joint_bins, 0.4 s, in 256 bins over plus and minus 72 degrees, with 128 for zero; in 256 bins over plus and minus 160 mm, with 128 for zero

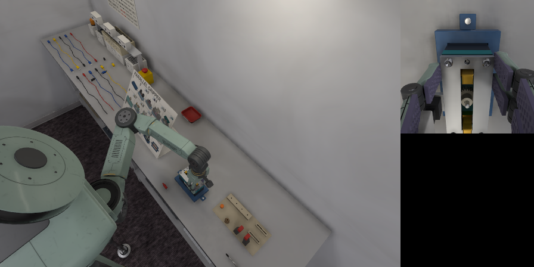R joints -44 102 79 127 74 92 12, 570 -132 86, 0 1 -100, -99 11 0, 57. Torso joints 612. Base. Camera 232 -424 1094, 45 39 -81, 68 -73 3

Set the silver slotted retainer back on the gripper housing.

128 128 128 128 128 128 128 102 128 128 128 128
